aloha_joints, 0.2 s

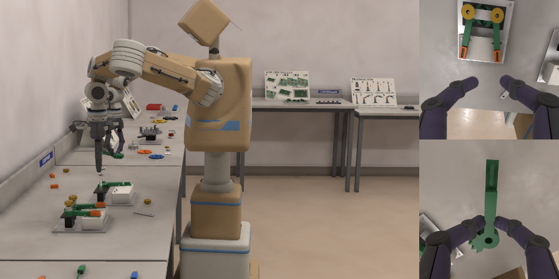R joints 106 6 -117 81 -66 18 -76, 432 -124 127, 0 0 -100, -48 -88 0, 8, tips 0 -12 145, 0 12 145. L joints 123 49 -122 117 -75 16 -101, 350 341 190, -1 0 -100, 27 -96 0, 27, tips 0 22 146, 0 -22 146. Torso joints 523. Base. Camera -156 1922 602, 10 -98 -20, -99 -10 1
[2.154, 0.856, -2.124, 2.033, -1.314, 0.276, -1.762, 0.22, 0.000, 0.022, 0.146, 0.000, -0.022, 0.146, 1.841, 0.098, -2.048, 1.411, -1.157, 0.316, -1.325, 0.06, 0.000, -0.012, 0.145, 0.000, 0.012, 0.145, 0.523, 0.000, 0.000, 0.000]

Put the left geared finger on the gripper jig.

[2.156, 0.860, -2.124, 2.037, -1.315, 0.275, -1.762, 0.22, 0.000, 0.023, 0.146, 0.000, -0.022, 0.146, 1.842, 0.097, -2.047, 1.414, -1.157, 0.315, -1.322, 0.00, 0.000, 0.009, 0.134, 0.000, -0.018, 0.127, 0.523, -0.003, 0.002, 0.034]
